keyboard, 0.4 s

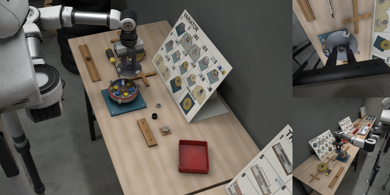R -46 989 1144, 0 100 1, 94 -1 35, 27. Base. Camera 1982, 2 72 70, 100 -3 0

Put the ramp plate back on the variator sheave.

> a20 s44 x27
